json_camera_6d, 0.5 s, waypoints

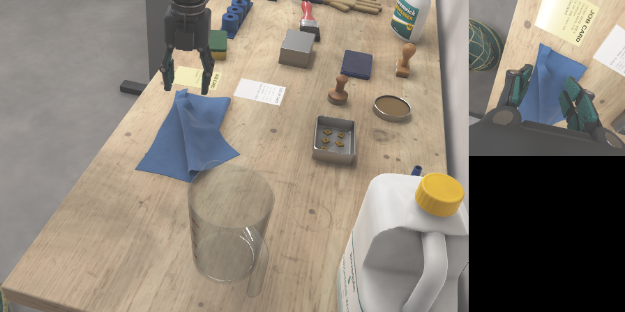R -94 -154 1006, -7 74 67, 99 11 -2, 61. Camera 646, 7 -74 -67
{"arm": {"position": [-0.094, -0.154, 1.006], "rotation": [0.082, -0.663, 0.744, 0.994, 0.105, -0.015], "gripper": 0.061}}

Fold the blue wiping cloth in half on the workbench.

{"arm": {"position": [0.011, -0.051, 0.901], "rotation": [0.141, -0.656, 0.742, 0.988, 0.146, -0.060], "gripper": 0.070}}
